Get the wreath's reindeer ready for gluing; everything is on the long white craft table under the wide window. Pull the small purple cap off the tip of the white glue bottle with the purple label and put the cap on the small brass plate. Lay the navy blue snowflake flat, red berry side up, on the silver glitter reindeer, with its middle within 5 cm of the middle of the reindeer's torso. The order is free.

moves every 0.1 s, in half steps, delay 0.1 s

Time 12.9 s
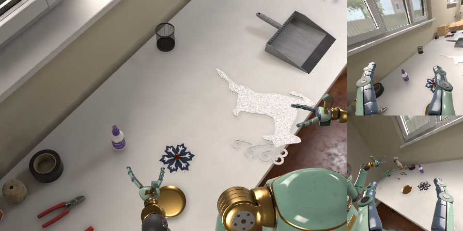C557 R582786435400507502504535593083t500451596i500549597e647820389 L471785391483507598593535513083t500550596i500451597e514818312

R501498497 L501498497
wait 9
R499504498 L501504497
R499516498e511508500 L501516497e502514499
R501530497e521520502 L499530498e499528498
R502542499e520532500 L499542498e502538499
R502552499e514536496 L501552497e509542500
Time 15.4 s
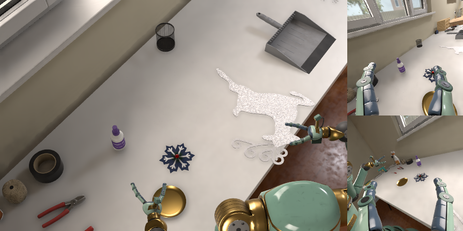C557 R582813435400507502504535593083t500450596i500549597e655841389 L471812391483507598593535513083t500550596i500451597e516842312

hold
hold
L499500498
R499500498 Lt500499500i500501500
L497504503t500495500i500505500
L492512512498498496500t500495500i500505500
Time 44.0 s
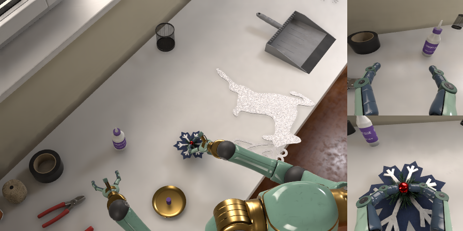C557 R505864459430552550558500581011t500487584i500509585e590842409 L429852417461539583591499543075t500543596i500457597e493849341

R589498552500516500500e556508512
R589498552500516500500e555504510
R589498552500516500500e552500509
R588498550500518500500e551498510
R588500550500518500500
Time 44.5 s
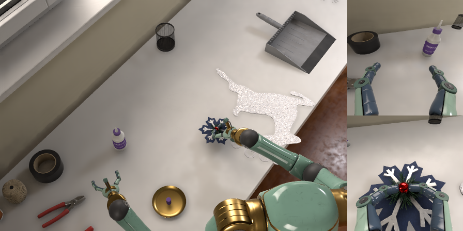C557 R529863474439552560570500572011t500487584i500509585e606844412 L429852417461539583591499543075t500543596i500457597e493849341

R589500552500516500500
R589498552500516500500
R589498552500516500500
R589498552500516500500
R589498552500516500500e536482512
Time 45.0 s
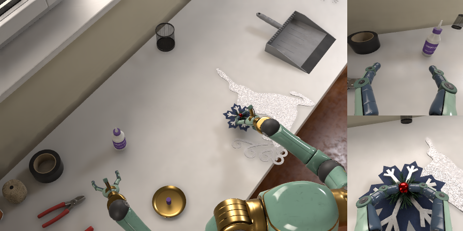C557 R553864489449552568580500560011t500487584i500509585e619843414 L429852417461539583591499543075t500543596i500457597e493849341

R588500550502516499500e534480513
R588502550502516499500e527480512
R586512549500516500500e518482512
R577522545500516500500e508484512
R555532530500514500500
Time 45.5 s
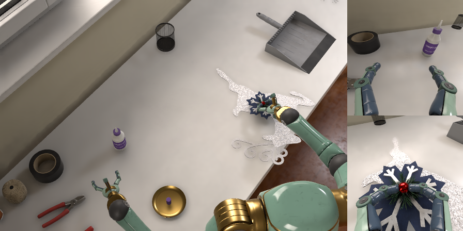C557 R576866503460552575588500548011t500487584i500509585e627838417 L429852417461539583591499543075t500543596i500457597e493849341

R531538515500510500500
R513532505
R504520500
R501508497
hold
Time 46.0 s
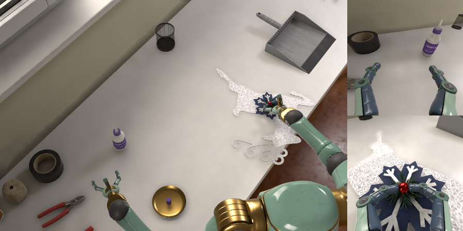C557 R582874507464552577591499542011t500487584i500509585e625838418 L429852417461539583591499543075t500543596i500457597e493849341

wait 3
R501498497
R499498498
hold
hold
Rt500507497i500488491
hold
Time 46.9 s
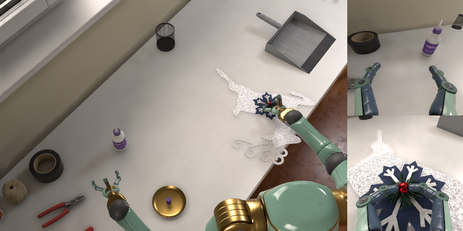C557 R582874507464552577591499542011t500487584i500509585e624838418 L429852417461539583591499543075t500543596i500457597e493849341

Rt500505498i500490494
Rt500502499i500496498
R501496497t500499500i500501500
R501494497t500497500i500503500
R503492497t500495500i500505500
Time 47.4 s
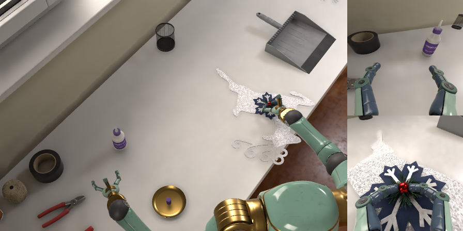C557 R582873507464552577591499542014t500486584i500510585e624838418 L429852417461539583591499543075t500543596i500457597e493849341

R503486497t500484499i500519499
R504478494t500482505i500527508
R504460489t500479511i500525511
R506442489t500486511i500515509
R507424490i500508504
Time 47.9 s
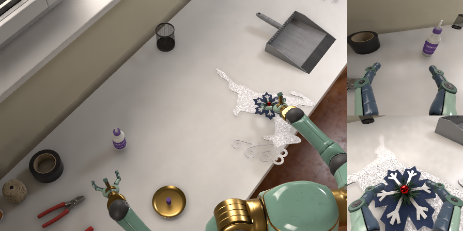C557 R582867505464552577591499542065t500462593i500538594e627838417 L429852417461539583591499543075t500543596i500457597e493849341

R504416494t500497502
R503420497e519474513
R501432497
R501450497
R502468499
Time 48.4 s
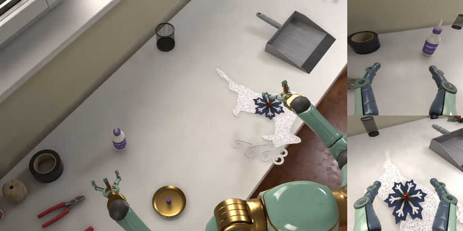C557 R583847505464552577591499542075t500457597i500543596e633833419 L429852417461539583591499543075t500543596i500457597e493849341

R502486499
hold
hold
hold
hold
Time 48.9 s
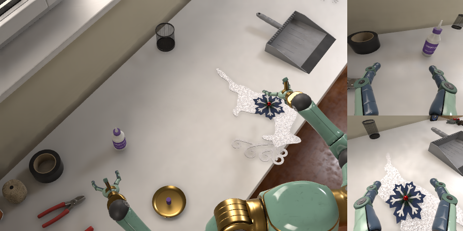C557 R583845505464552577591499542075t500457597i500543596e634832420 L429852417461539583591499543075t500543596i500457597e493849341

hold
hold
hold
hold
hold
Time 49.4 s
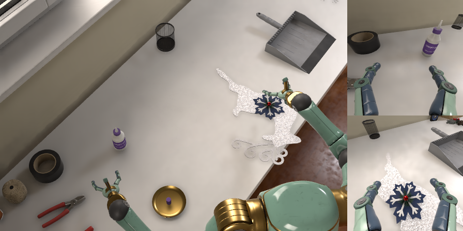C557 R583845505464552577591499542075t500457597i500543596e634832420 L429852417461539583591499543075t500543596i500457597e493849341

done
